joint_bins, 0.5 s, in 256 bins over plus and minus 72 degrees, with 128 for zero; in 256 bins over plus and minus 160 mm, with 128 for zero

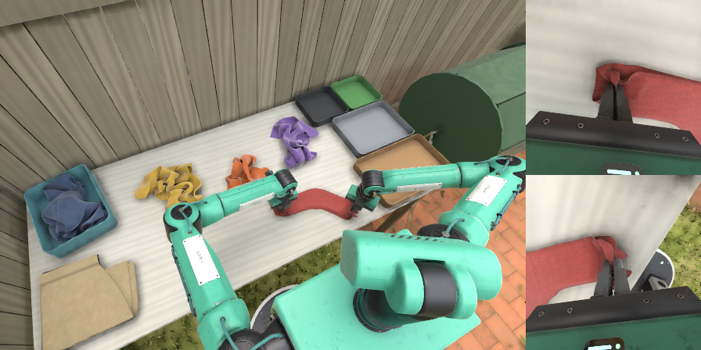R joints 66 78 -97 134 -116 72 -63, 353 -346 40, 0 0 -100, -84 -54 0, 4. L joints 75 7 -101 91 -105 78 -95, 496 -83 17, 0 0 -100, -3 -100 0, 3. Torso joints 653. Base. Camera 87 221 1067, 47 -25 -85, -44 -90 2

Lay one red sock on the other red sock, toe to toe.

129 127 130 128 130 130 128 4 128 128 128 128 128 128 128 4 128 128 128 128
